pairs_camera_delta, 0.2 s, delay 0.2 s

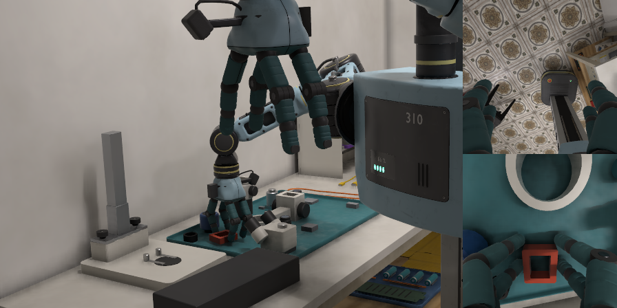R -4 182 1774, 5 98 20, 62 13 -77, 35, tips 19 -26 131, 19 25 131, -19 28 132, -19 -28 132. L 42 -26 783, 5 98 20, -47 -16 87, 112, tips 19 66 131, 19 -66 131, -19 -66 131, -19 66 131. Base. Camera 567, -5 -98 -20

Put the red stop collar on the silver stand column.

R: position x=-2 y=-22 z=-5 thumb thumb_x=+0 thumb_y=+0 thumb_z=+0 index index_x=+0 index_y=+0 index_z=+0 middle middle_x=+0 middle_y=-10 middle_z=-2 ring ring_x=+0 ring_y=+8 ring_z=-2 | L: position x=+0 y=+0 z=-1 | base forward=+0 left=+0 turn_left=+0.0
